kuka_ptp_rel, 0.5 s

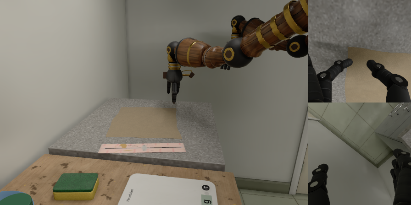R joints 53 0 61 0 -114 -90, 700 -236 186, 0 0 -100, 0 100 0, 126, tips 0 -75 145, 23 74 147, 0 74 147, -23 74 147. L joints 52 -4 41 -3 -94 -34, 710 200 61, -2 1 -100, -80 60 2, 28, tips 0 24 145, 23 -100 131, 0 -22 147, -23 -100 131. Torso joints 859. Camera -72 866 373, 78 -55 -31, -57 -82 0

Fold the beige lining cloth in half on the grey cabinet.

R: PTP_REL {A1 0.04, A2 -0.01, A3 -0.10, A4 -0.01, A5 0.05, A6 0.00}
L: PTP_REL {A1 1.12, A2 0.09, A3 -6.59, A4 0.12, A5 5.44, A6 -0.75}
L: GRIP(27.8)
